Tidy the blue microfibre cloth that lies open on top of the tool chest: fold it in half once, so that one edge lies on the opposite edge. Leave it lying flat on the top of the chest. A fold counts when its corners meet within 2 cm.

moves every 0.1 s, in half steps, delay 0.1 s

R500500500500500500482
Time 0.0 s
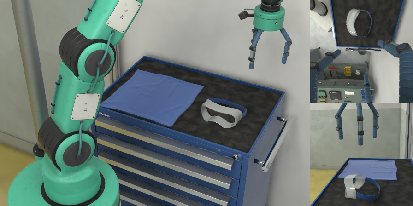C534 R598716623500600500471500596128e495605558

R482506500500492500500
R454514499500482500464
R426522496500474500500
R410528496500470500460
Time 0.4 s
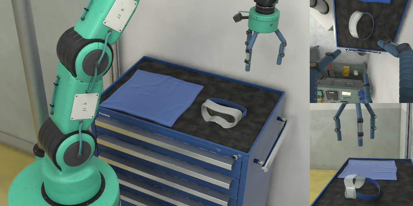C534 R590719623500600500460500592121e490602556

R405532496500470500460
R401534496500472500460
R403536495499472502474
R403538495499472502468
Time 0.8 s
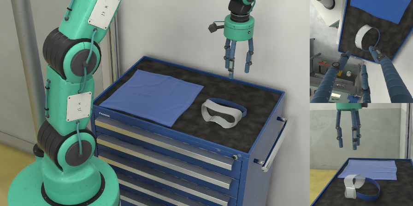C534 R569726622501600500442501581055e477598552

R405540496501472503500
R402542494501472503485
R405544496501470503500
R407548497499470502500
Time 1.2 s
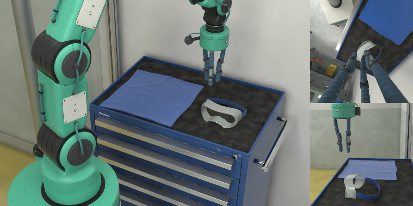C534 R549736622501600500426500567028e468595548

R408550495499472502500
R412554495501472503500
R415560495501470503500
R421564496502470501500
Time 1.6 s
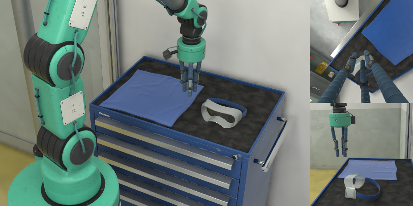C534 R530747621500600500413501549028e462595547

R429572497502472501500
R443576498502472501500
R461574498499472502500
R478562500499472502500
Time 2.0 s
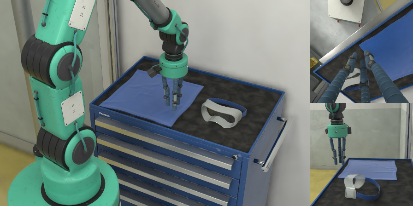C534 R517763620501600499405501530028e462597551

R491538500502478501500
R496516498
hold
hold
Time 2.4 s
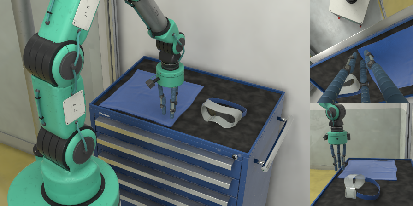C534 R516768620500600500402500520028e464599554

R500504500
R496518503
R495534506
R494542508
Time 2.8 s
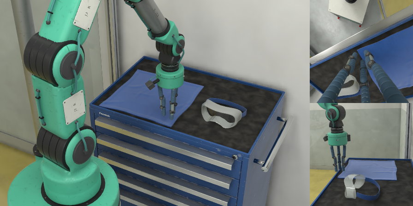C534 R516772621500600500402500521028e465600556

R495540506
R496534503
R497526501500502500500
R500512500
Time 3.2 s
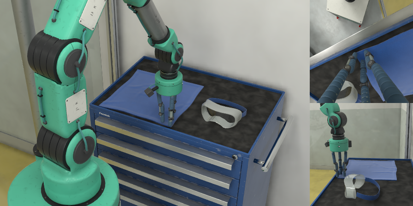C534 R515780622500600500402500521028e469603561

hold
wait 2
R498504499500500500493
R499504502500500500490
R498504504500500500490
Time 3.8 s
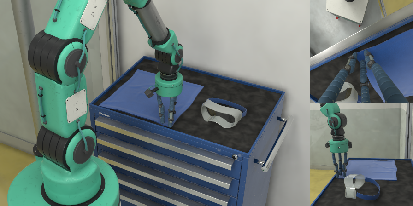C534 R515780622500600500402500522028e469603562

hold
R499502502500498500491
R499502502500500500491
R498502504500500500495
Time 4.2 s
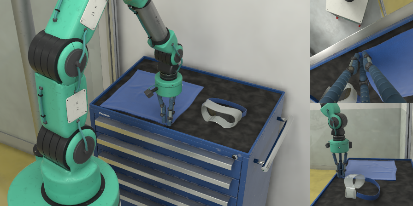C534 R515780622500600500402500521009e469603562

R499502502500500500495
hold
hold
R499488511
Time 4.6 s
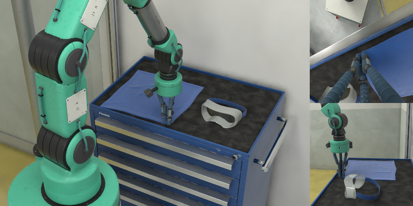C534 R515780623500600500402500521006e469604562

R498472521
R494454533
R490444537
R481436546
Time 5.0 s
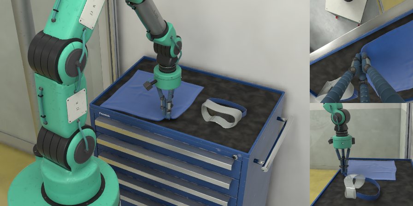C534 R513772629500600500402500521006e465601560

R471432548
R457432548
R448438545
R436446541
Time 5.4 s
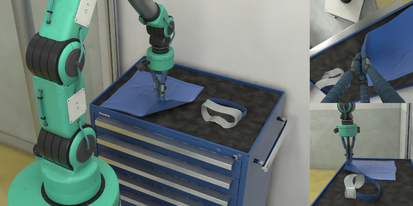C534 R505758639501600500402501521006e458598557

R427456537
R419466530
R413480525
R408496518
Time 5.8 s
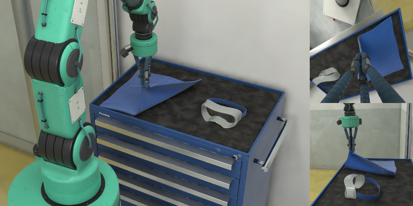C534 R488751646501600500402501521006e451595554

R407510515
R411526511
R416540506
R425554502
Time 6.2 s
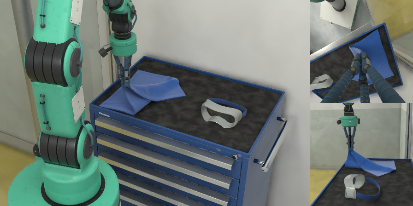C534 R470755649501600500402501521006e447596556

R437562499
R454566497
R466560496
R478548495
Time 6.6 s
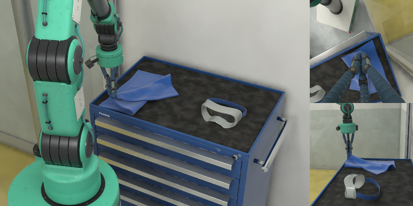C534 R459768648501600500402501521006e445599564

R486536497
R494520499
hold
hold
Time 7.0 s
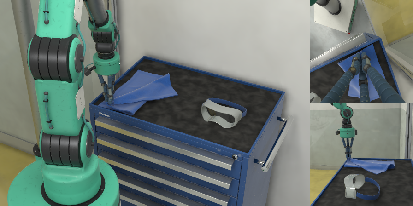C534 R457773648500600500402500521006e445601567

hold
R492510503
R485520508
R485522508
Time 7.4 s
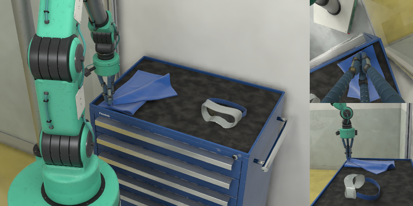C534 R456775649500600500402500521006e445602569

R490514506500500500521
hold
hold
hold
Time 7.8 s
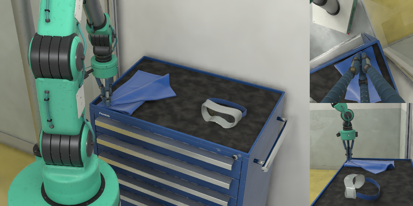C534 R454777650500600500402500521008e445603571

hold
hold
R502496501
R509476505500498500500
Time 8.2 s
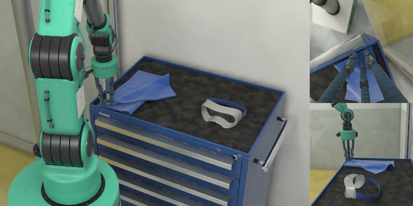C534 R454777650500600500402500521027e445603571

R522456509500494500500
R548448520500484500500
R572454530500474500500
R588466539500470500500
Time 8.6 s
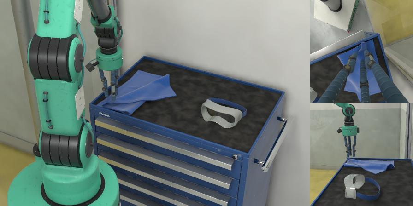C534 R464767654500600500401500510027e447601567

R593476539500468500500
R596488540498468499500
R598494541499468497500
R598498541499468497500
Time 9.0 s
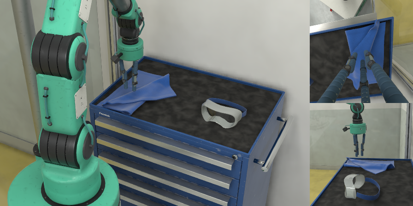C534 R484764662499600500401499487027e455603573

R598502541501470498500
R597508543501470498500
R598510541502468496500
R596512540502468496500
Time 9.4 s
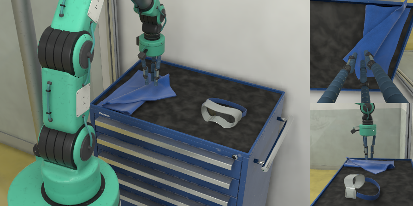C534 R504765671499600500406499465027e465608582

R588516539501470498500
R573518533501470498500
R557518525499470497500
R532510512502482496500
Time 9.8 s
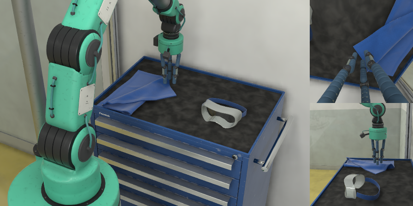C534 R520768678499600499417499445027e474615590

R512504504502494496500
R500500500
hold
R498502499
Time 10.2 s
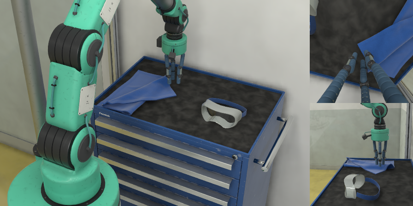C534 R522769679500600500418500442027e475615590

R493514487
R490530477
R490542472
R491544478500502500500
